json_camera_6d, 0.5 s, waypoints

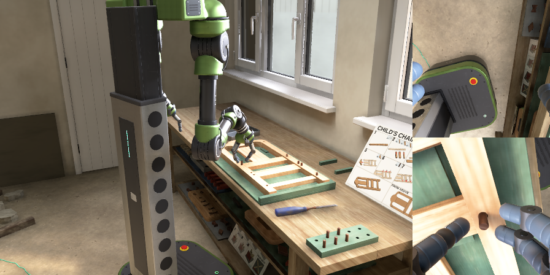R 176 104 1883, -4 93 36, -99 1 -15, 26, tips 0 -20 146, 12 26 147, -12 20 147. L -208 -38 2183, 3 95 32, 95 -13 29, 111, tips 0 65 146, 12 -63 147, -12 -63 147. Base. Camera 774, -3 -95 -32
{"right": {"position": [0.176, 0.104, 1.883], "rotation": [0.145, 0.362, -0.921, -0.988, 0.011, -0.151], "gripper": 0.026, "thumb": [0.000, -0.020, 0.146], "index": [0.012, 0.026, 0.147], "middle": [-0.012, 0.020, 0.147]}, "left": {"position": [-0.208, -0.038, 2.183], "rotation": [-0.313, -0.298, 0.902, 0.949, -0.125, 0.288], "gripper": 0.111, "thumb": [0.000, 0.065, 0.146], "index": [0.012, -0.063, 0.147], "middle": [-0.012, -0.063, 0.147]}, "base": [0.000, 0.000, 0.000]}

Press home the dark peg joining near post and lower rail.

{"right": {"position": [0.153, 0.093, 1.880], "rotation": [0.144, 0.322, -0.936, -0.989, 0.066, -0.130], "gripper": 0.024, "thumb": [0.000, -0.020, 0.146], "index": [0.012, 0.020, 0.147], "middle": [-0.012, 0.020, 0.147]}, "left": {"position": [-0.208, -0.038, 2.184], "rotation": [-0.313, -0.299, 0.902, 0.949, -0.125, 0.288], "gripper": 0.111, "thumb": [0.000, 0.065, 0.146], "index": [0.012, -0.063, 0.147], "middle": [-0.012, -0.063, 0.147]}, "base": [0.000, 0.000, 0.001]}
